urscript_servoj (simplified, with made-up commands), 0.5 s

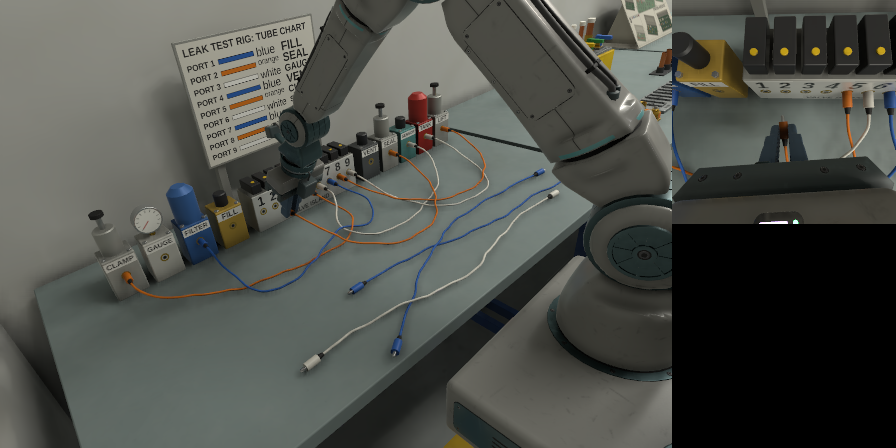R joints -15 35 -6 103 2 17 5, 658 99 915, 43 3 -90, 6 -100 0, 12. Torso joints 509. Base. Camera -41 506 1353, 68 -51 -52, -65 -75 -12
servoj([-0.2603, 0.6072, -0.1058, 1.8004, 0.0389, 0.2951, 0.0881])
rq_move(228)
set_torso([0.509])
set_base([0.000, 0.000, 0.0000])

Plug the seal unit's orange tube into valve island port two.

servoj([-0.3340, 0.6801, -0.1984, 1.6995, 0.0498, 0.3388, 0.1968])
rq_move(254)
